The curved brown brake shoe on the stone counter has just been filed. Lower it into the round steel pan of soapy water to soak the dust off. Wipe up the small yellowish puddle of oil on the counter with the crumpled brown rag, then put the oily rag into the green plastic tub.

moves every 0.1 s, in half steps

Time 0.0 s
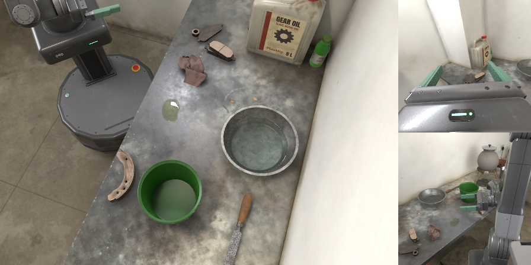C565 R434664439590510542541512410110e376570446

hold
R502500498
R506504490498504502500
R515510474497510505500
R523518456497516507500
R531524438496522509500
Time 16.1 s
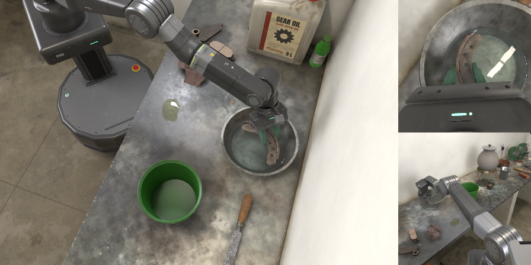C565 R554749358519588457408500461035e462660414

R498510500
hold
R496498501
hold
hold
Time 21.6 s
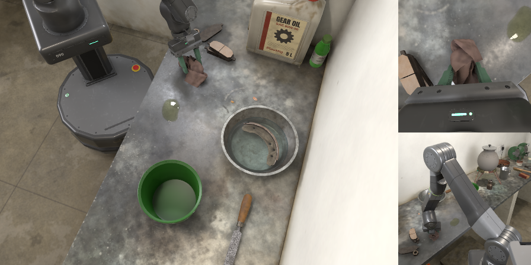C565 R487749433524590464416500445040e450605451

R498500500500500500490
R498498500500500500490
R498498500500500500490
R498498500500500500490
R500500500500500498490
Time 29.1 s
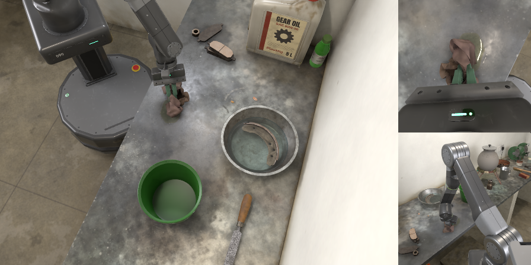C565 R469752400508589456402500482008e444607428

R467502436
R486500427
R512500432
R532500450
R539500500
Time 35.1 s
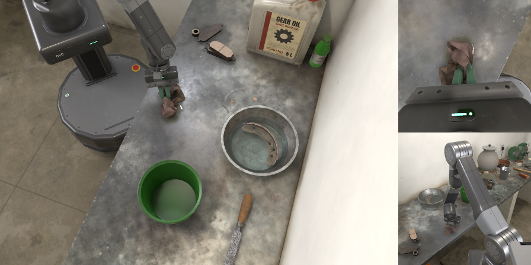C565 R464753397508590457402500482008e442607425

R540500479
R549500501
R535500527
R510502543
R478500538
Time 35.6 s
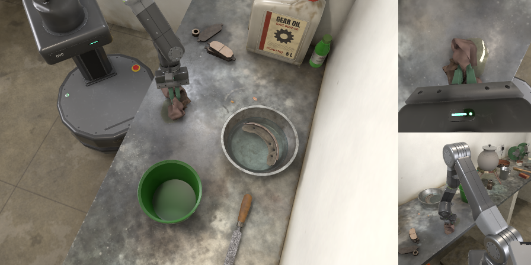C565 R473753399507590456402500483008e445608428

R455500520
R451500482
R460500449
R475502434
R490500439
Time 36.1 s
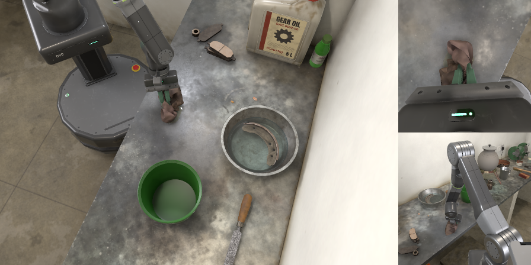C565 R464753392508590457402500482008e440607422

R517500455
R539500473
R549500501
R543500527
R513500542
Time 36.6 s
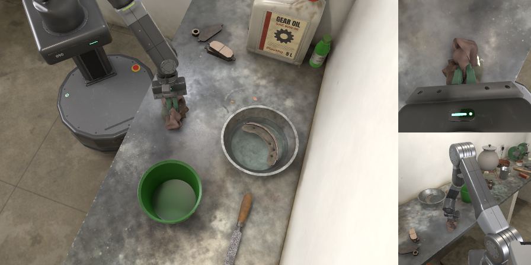C565 R472753388507590457402500483008e441609421

R481500543
R455500526
R445502502
R459502474
R485500458
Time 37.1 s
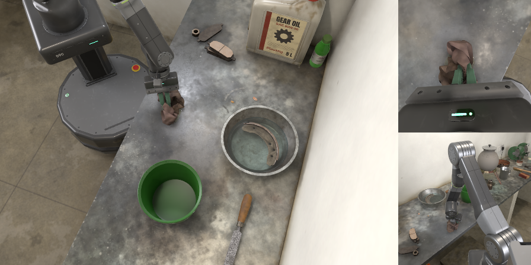C565 R464753391508590456402500482008e440607421

R518500463
R543500480
R549500508
R538500533
R508500543
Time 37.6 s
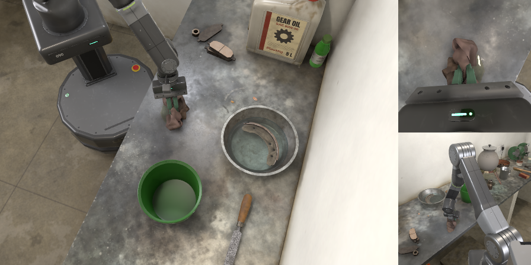C565 R472753389507590456402500483008e442609421

R474500541
R451500521
R446500498
R465500471
R492500457
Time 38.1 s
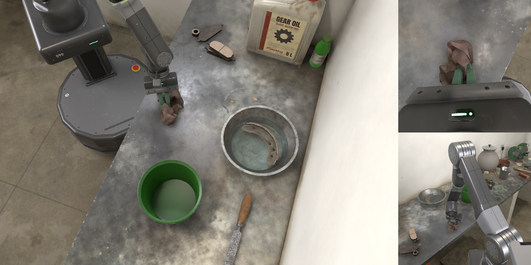C565 R464752391508590456402500482008e440607421

R525500464
R544500484
R546500514
R532500534
R502500528
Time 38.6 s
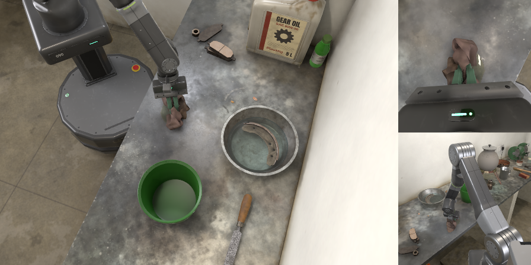C565 R472753389507590456402500483008e442609421

R469500509
R451500482
R451500462
R468500450
R492500453
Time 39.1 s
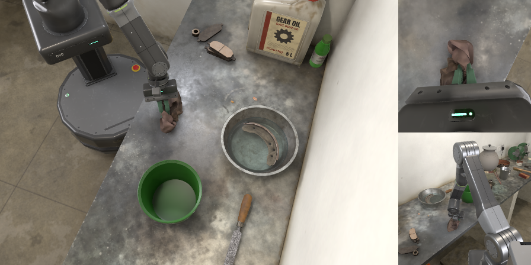C565 R464752383508590457402500482008e437608416

R499500469
R500500490
hold
hold
R522500499
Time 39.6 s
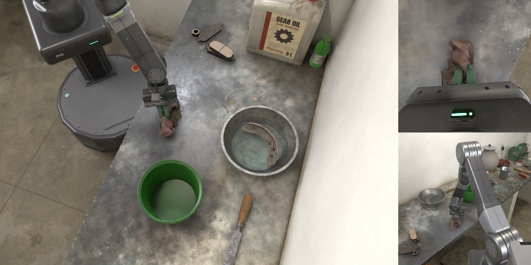C565 R464753379508590457402500482008e435609414

R543500499
R543500517
R527500537
R497500542
R470500533
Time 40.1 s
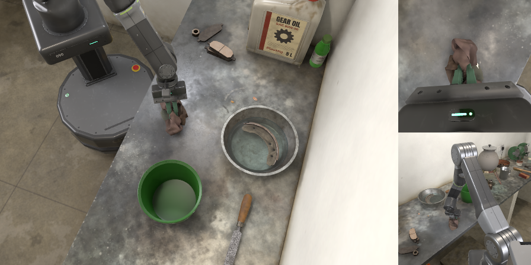C565 R471753383507590456402500483008e440610418

R455500510
R456500487
R479500468
R506500462
R533502474
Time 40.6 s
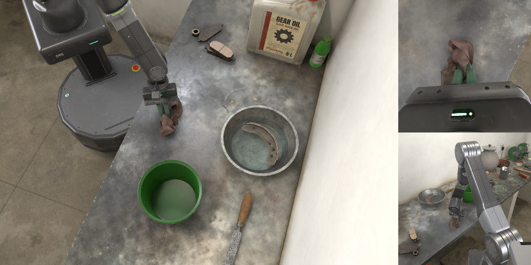C565 R464753381508590457402500482008e436609414

R545500498
R536500525
R515500542
R484500540
R461500525
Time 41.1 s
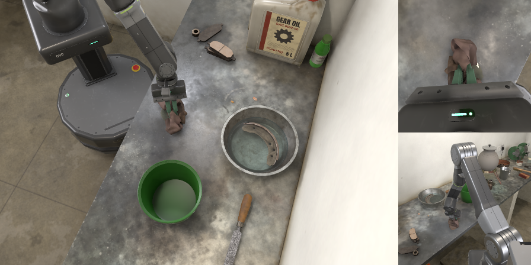C565 R470753385508590456402500482008e440609418

R452500498
R462502476
R492500465
R519500465
R539502483
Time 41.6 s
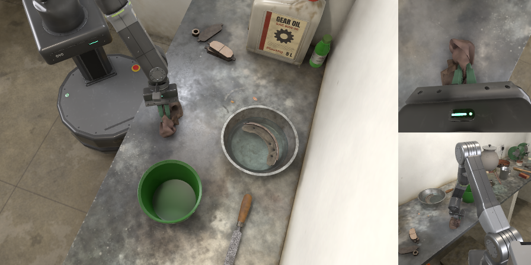C565 R466753379508590457402500482008e436609414

R543500509
R528500533
R502500545
R473500537
R456500516
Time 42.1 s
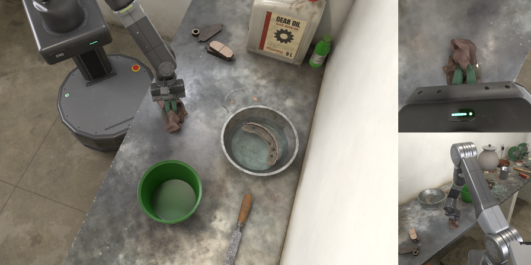C565 R469753385508590456402500482008e439609418

R456500487
R472500467
R502500463
R528500471
R544500496
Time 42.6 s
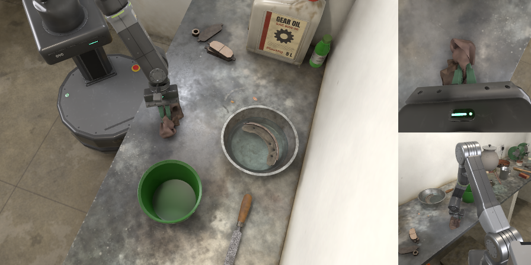C565 R465753379508590457402500482008e436609414

R542500521
R516500537
R489500541
R463500529
R452500507
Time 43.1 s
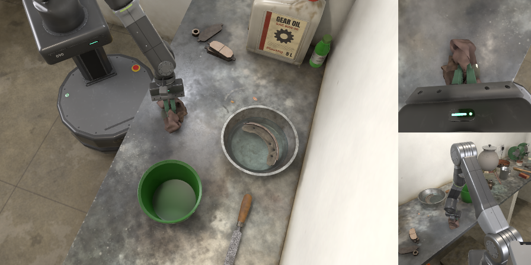C565 R469753385508590456402500482008e439609418

R462500478
R485500460
R515502464
R539500481
R543500509
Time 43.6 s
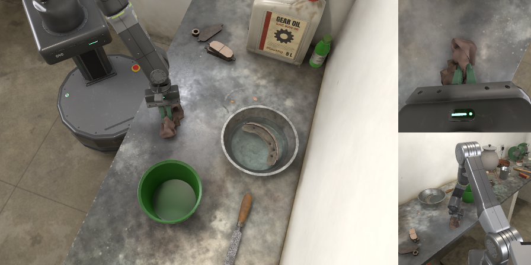C565 R467753379507590457402500482008e437610414

R533500530
R505500542
R478500538
R457500518
R452500494
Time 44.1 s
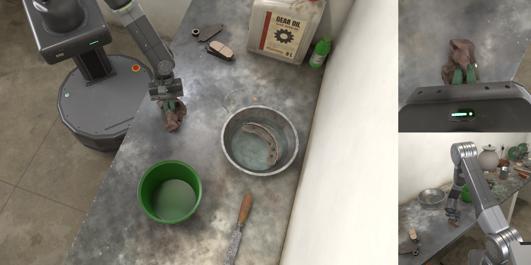C565 R468753386508590456402500482008e439609418

R471500472
R499500459
R526500470
R541500491
R539500518
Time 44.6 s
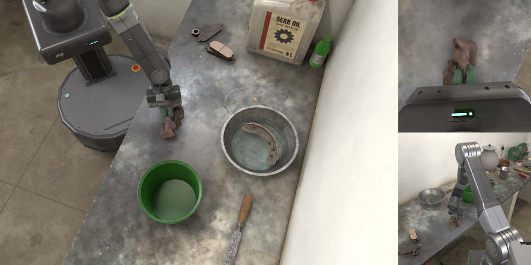C565 R468753379507590457402500483008e437610414

R524500536
R498500535
R473500518
R472500474
R482500428
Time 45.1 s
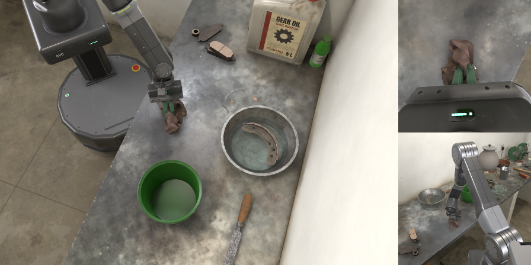C565 R468753382508590456402500482008e438609416

R489500404
R491500404
R492500416
R493500432
R495500460
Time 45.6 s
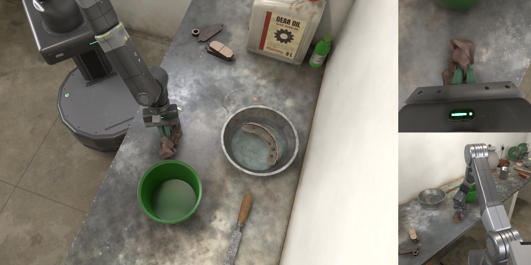C565 R466753359508590457402500482008e429613403

hold
hold
hold
hold
hold
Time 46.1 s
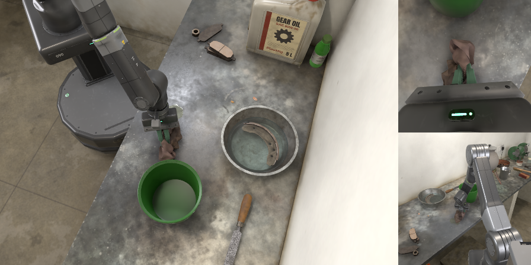C565 R466753357508590457402500482008e429613402

R510500528
R522500554
R531500573
R532500579
R533500583
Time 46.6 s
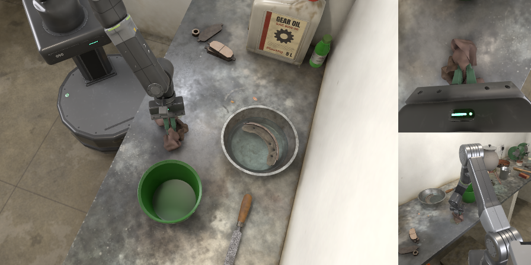C565 R471753370508590456402500482008e435612410

R532500581
R533500573
R528500563
R514500554
R496500548
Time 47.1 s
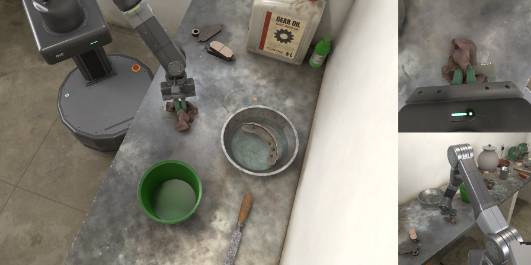C565 R479753387508590456402500483008e443611421

R476500530
R463500510
R468500487
R483500471
R508500472
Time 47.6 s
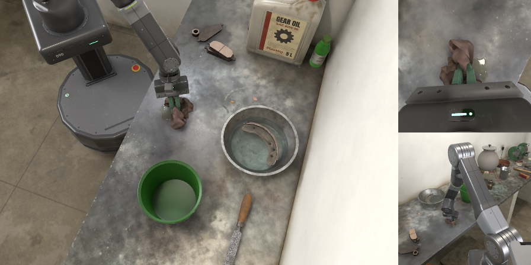C565 R473753388508590456402500482008e441610420

R527500484
R532500505
R523500528
R502500536
R480500531
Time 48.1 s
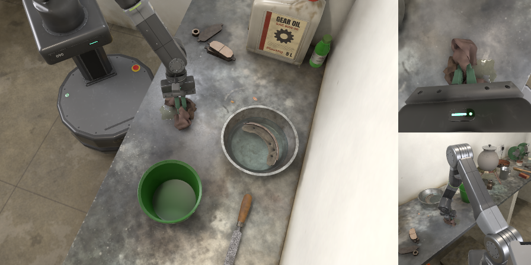C565 R478753389507590456402500482008e443611422

R468500511
R465500489
R482500473
R503500469
R525500482
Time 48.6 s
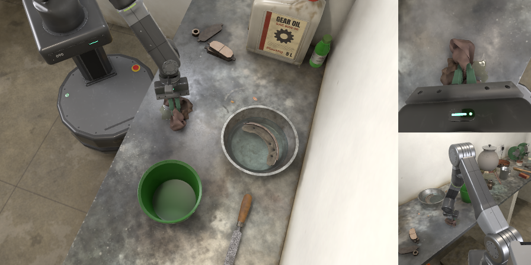C565 R474753386508590457402500482008e441610419

R533500503
R524500525
R506500536
R482500531
R469500517
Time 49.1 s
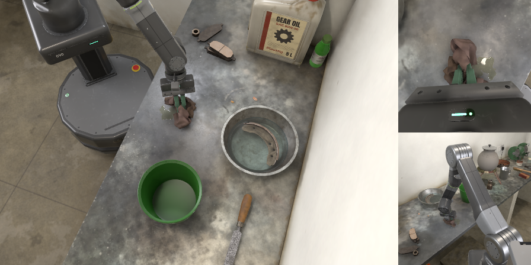C565 R477753390508590456402500482008e443610422

R476500501
R496500493
R516500507
R524500523
R510500537
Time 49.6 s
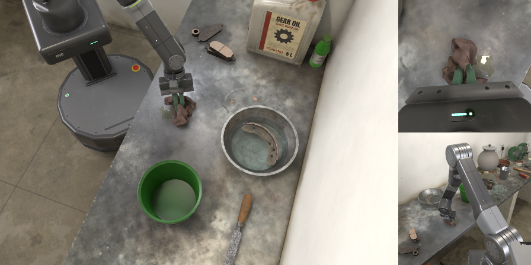C565 R477753391508590457402500482008e444610423

R487500536
R467500520
R461500498
R474500477
R495500468
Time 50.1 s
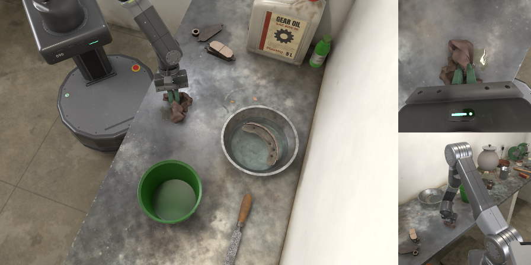C565 R472753394508590456402500482008e443609424

R519500475
R533500493
R530500516
R516500533
R491500535
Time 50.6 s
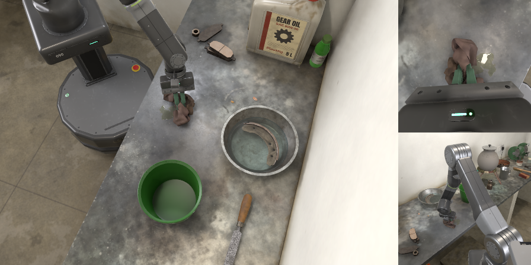C565 R477753392507590456402500483008e444610424

R471500525
R464500502
R469500480
R491500469
R514500472
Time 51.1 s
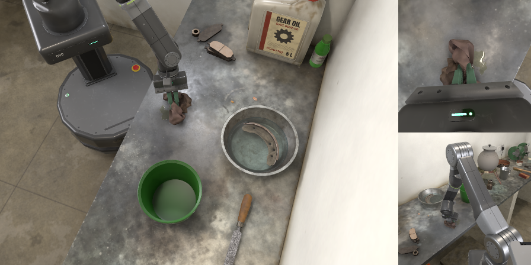C565 R472753392508590457402500482008e442609423

R531500491
R533500511
R519500529
R496500536
R473500526
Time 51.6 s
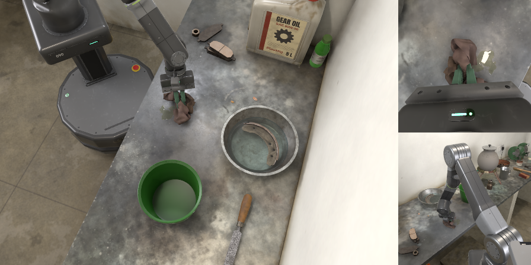C565 R477753395507590456402500482008e445610425

R462500506
R469500482
R485500469
R510500471
R526500480
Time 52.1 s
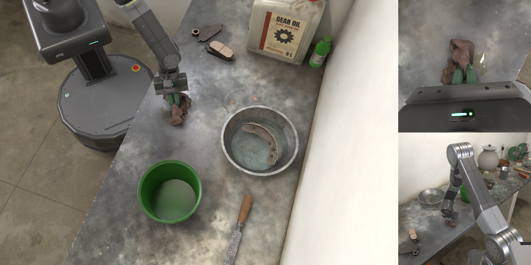C565 R473753391508590457402500482008e442609422

R521500491
R508500498
hold
hold
hold
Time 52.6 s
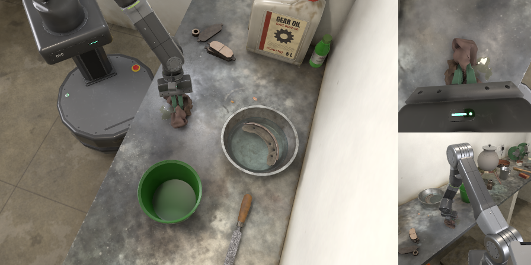C565 R476753389507590457402499483008e443610422

R474500512
R448500522
R437500528
R443500527
R452500513
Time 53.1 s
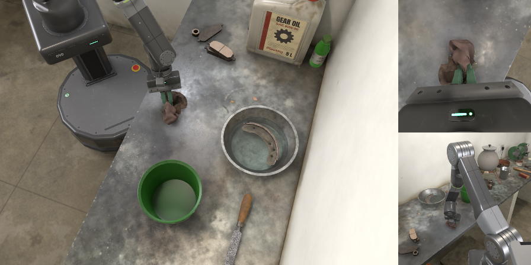C565 R465753394508590456402500482008e441607423

R462500496
R479500478
R498500472
R516500480
R526500498
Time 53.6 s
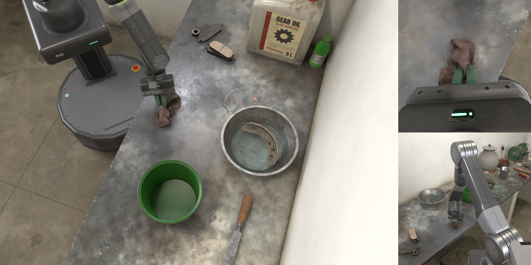C565 R462753390508590457402500482008e439607420

R522500518
R509500531
R488500529
R473500516
R472500494
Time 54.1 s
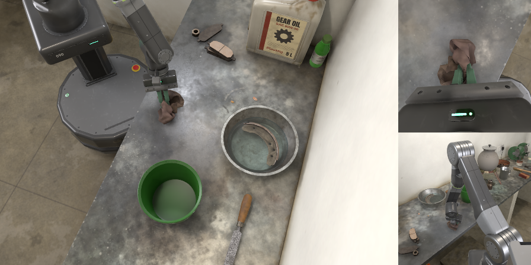C565 R462753394508590456402500482008e441607423

R481500478
R500500473
R518500480
R525500501
R523500520
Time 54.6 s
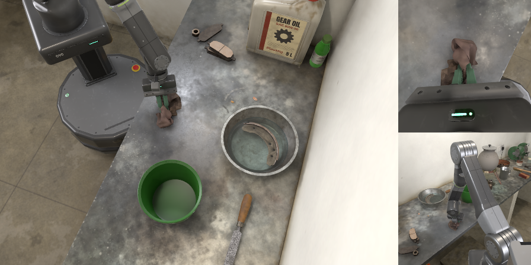C565 R463753390507590457402500483008e439607420

R507500531
R488500529
R472500512
R470500492
R483500477
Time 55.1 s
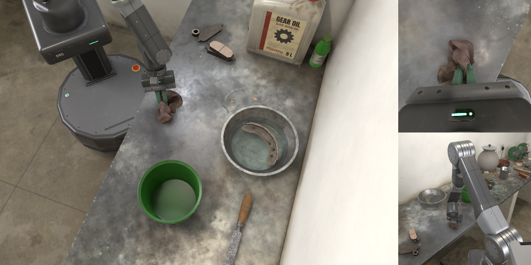C565 R462753394508590456402500482008e440607422

R502500473
R519500484
R527500500
R520500514
R502500518
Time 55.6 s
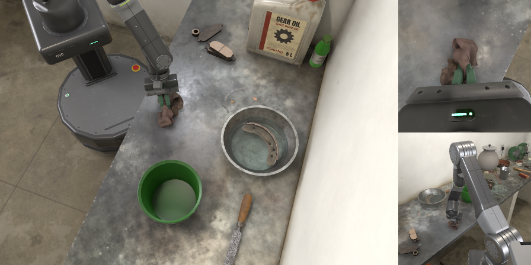C565 R464753390507590457402500483008e440608421

R483500496
R475500469
R487500460
R509500465
R527500484
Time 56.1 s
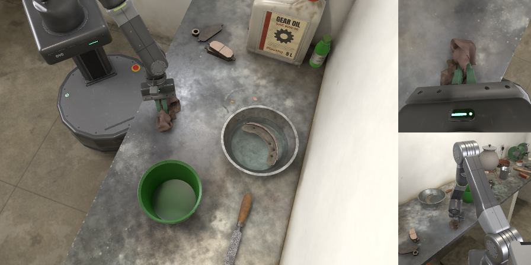C565 R463753385508590457402500482008e437608417

R533500503
R521500522
R503500532
R479500527
R466500512
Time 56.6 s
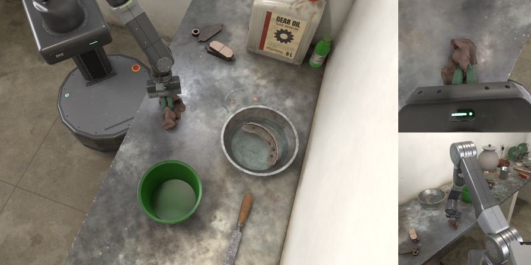C565 R466753388508590456402500482008e439608420

R469500490
R482500475
R505500474
R523500483
R531500501
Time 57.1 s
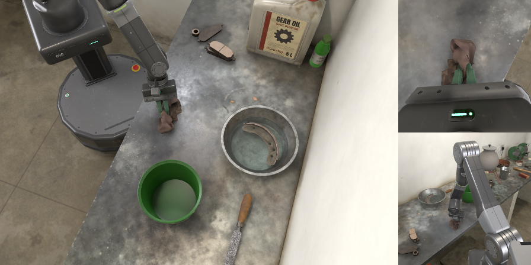C565 R464753384508590457402500482008e437608417

R525500521
R505500532
R482500531
R468500513
R466500493
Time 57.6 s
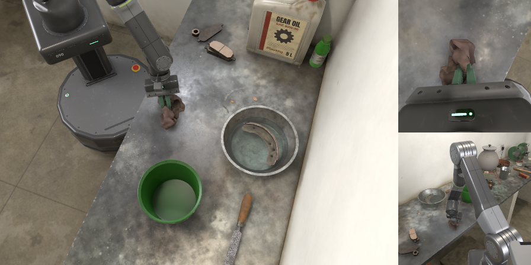C565 R464753389508590456402500482008e439608420

R481500478
R502500471
R523500483
R533500499
R525500519
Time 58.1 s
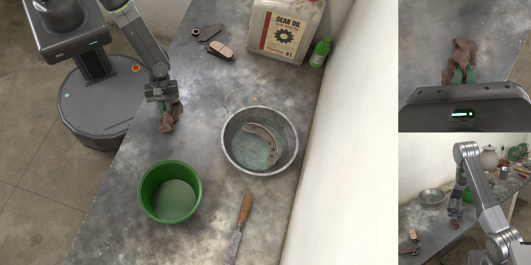C565 R465753384507590457402500482008e438608417

R507500531
R484500530
R469500515
R466500495
R473500481
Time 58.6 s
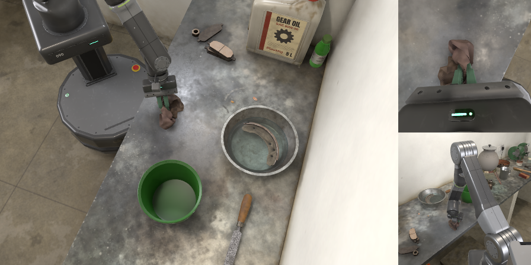C565 R463753388508590456402500482008e438607419

R484500485
R493500495
hold
hold
R502486481500504500500
